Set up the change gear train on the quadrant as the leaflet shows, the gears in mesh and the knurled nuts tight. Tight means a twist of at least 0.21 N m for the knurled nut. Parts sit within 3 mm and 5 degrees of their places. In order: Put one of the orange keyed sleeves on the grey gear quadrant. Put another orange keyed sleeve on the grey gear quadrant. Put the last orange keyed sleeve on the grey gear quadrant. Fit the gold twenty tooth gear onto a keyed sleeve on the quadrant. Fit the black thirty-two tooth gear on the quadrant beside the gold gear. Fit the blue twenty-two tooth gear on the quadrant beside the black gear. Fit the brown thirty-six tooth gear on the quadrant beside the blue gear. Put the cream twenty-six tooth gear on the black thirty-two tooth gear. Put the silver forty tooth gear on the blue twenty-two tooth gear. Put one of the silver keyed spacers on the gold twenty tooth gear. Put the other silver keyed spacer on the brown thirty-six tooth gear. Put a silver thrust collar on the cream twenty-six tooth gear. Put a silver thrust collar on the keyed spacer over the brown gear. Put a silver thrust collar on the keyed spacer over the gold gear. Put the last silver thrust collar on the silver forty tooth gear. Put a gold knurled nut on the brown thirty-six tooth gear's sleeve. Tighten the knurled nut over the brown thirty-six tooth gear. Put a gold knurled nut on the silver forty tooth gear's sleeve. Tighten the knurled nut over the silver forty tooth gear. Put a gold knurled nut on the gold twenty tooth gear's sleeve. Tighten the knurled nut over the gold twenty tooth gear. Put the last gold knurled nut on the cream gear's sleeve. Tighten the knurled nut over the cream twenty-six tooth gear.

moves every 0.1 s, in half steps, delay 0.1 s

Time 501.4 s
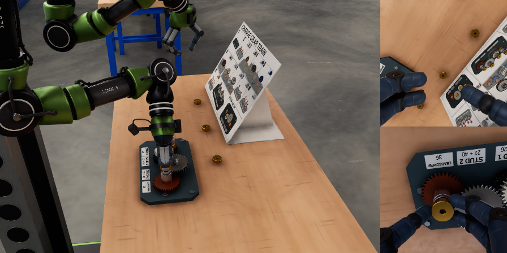C532 R482649451501600499493501600020t500478645i512515646m488515646e409587421 L494608544499600500579500561038t500528630i512473630m488473631e401587540

Ri500491497m500493498
hold
Rt500511496i500492497m500494498
Rt500505499i500497499m500497499
Rt500499500i500501500m500501500
Rt500498500i500502500m500502500
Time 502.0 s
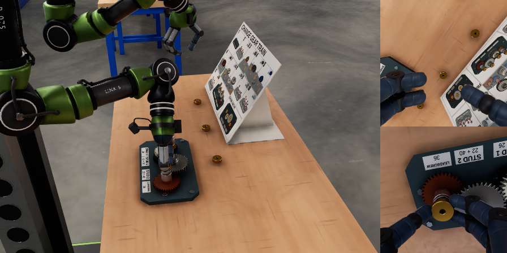C532 R482649451500600499496501600020t500478645i512516646m488515646e409587421 L494607543499600500579500561038t500528630i512473630m488473631e401587540

Rt500497500i500503500m500503500
Rt500497500i500504500m500504500
Rt500497500m500504500
Ri500504500m500505500
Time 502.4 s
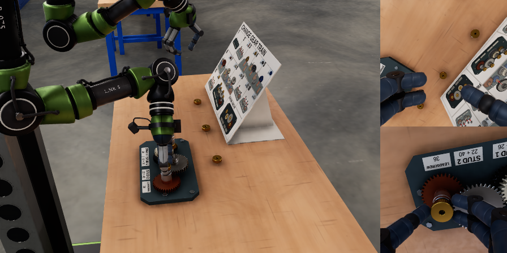C532 R482649451500600499496501600027t500475645i512519646m488518646e409587421 L494607544500600500579500561038t500528630i512473630m488473631e401587540

Rt500501500i500505500m500505500
R499500498500474500500
R497500499500436500500t500501500
R497500499500404500500
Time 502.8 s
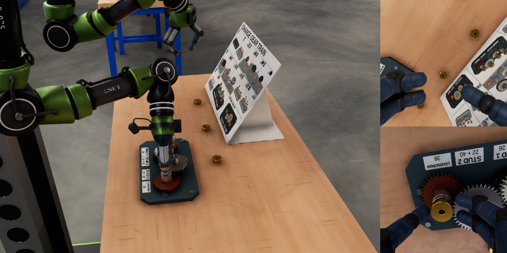C532 R482649451500600499490501599032t500475645i512524646m488523646e409587421 L494608544499600500579500561038t500528630i512473630m488473631e401587540

R498498501502384499500
R497498499502378499500
R499498498501376497500
R499498498501376497500
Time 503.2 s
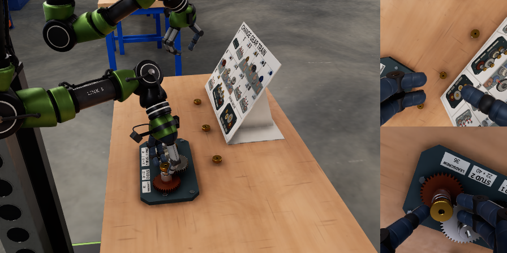C532 R482650451499600500435499576032t500475645i512524646m488524646e402585415 L494607544499600500579500561038t500528630i512473630m488473631e401587540

R499498498501374497500
R499498498501378497500
R500496500501384497500
R502496499503404496500
